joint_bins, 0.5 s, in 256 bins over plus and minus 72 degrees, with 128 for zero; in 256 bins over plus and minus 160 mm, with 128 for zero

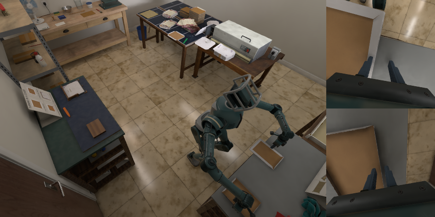R joints 102 55 -114 70 -79 80 8, 532 -426 15, 0 0 -100, 8 -100 0, 23. L joints 63 47 -61 105 75 -102 52, 452 222 0, 0 -1 -100, 0 100 -1, 45. Torso joints 305. Base. Camera 342 -923 1358, -48 37 -80, 61 79 0

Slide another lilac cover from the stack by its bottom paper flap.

132 138 129 149 123 130 107 93 134 124 123 128 130 127 134 127 128 128 128 128
